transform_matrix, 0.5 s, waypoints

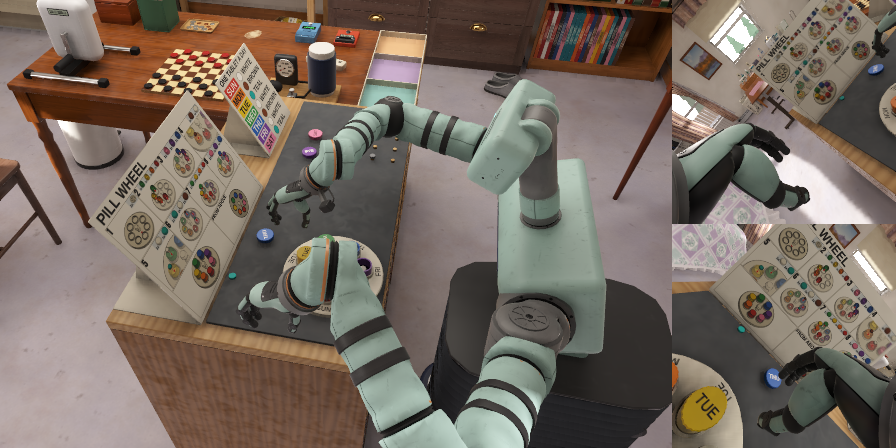R 586 -27 89, 0 0 -100, 100 1 0, 47, tips 13 9 105, 18 69 105, 3 69 105. L 510 300 209, 0 0 -100, -100 7 0, 45, tips 13 -11 105, 18 -69 106, 3 -68 105. Camera 325 713 881, 15 -68 -72, -98 -22 1
right matrix: -0.007 1.000 -0.004 0.586 1.000 0.007 -0.003 -0.027 -0.003 -0.004 -1.000 0.089; gripper: 0.047; thumb: 0.013 0.009 0.105; index: 0.018 0.069 0.105; middle: 0.003 0.069 0.105
left matrix: -0.071 -0.997 -0.004 0.510 -0.997 0.071 -0.004 0.300 0.005 0.004 -1.000 0.209; gripper: 0.045; thumb: 0.013 -0.011 0.105; index: 0.018 -0.069 0.106; middle: 0.003 -0.068 0.105

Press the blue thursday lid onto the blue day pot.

right matrix: -0.135 0.991 0.009 0.652 0.991 0.135 -0.003 -0.034 -0.005 0.009 -1.000 0.051
left matrix: -0.071 -0.997 -0.005 0.510 -0.997 0.071 -0.003 0.300 0.004 0.004 -1.000 0.209; gripper: 0.046; thumb: 0.013 -0.010 0.105; middle: 0.003 -0.069 0.106
